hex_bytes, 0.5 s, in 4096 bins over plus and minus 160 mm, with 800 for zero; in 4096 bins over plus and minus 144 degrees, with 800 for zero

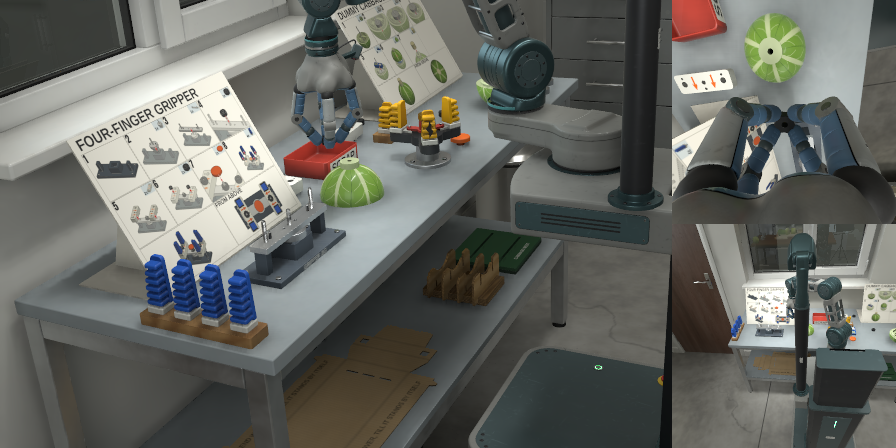R -62 551 1689, -2 100 5, 10 6 -99, 20, tips 0 -18 156, 19 0 156, 0 21 157, -19 0 157. Base. Camera 706, -3 40 92, 100 9 0

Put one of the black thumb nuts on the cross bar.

52FCCA7EE7EE7E053EF6E800800800800800800800800800800800800800800800
